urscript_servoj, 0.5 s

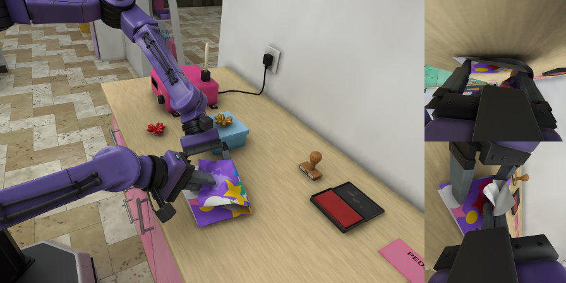R joints 65 3 95 64 22 32 125, 645 167 73, 63 59 -50, 37 34 87, 6. L joints 91 50 58 83 -47 -21 129, 641 218 29, 50 -50 -71, 82 54 19, 92. Torso joints 790. Camera 759 -252 517, -20 77 -60, 95 30 7
servoj([1.1342, 0.0577, 1.6498, 1.1248, 0.3763, 0.5662, 2.1735]) # right
rq_move(239) # right
servoj([1.5865, 0.8656, 1.0192, 1.4468, -0.8208, -0.3614, 2.2453]) # left
rq_move(5) # left
set_torso([0.790])

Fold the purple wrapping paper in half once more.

servoj([1.0568, 0.0577, 1.6829, 1.1150, 0.2538, 0.5131, 2.2358]) # right
rq_move(254) # right
servoj([1.5823, 0.8602, 1.0156, 1.4367, -0.8271, -0.3546, 2.2407]) # left
rq_move(1) # left
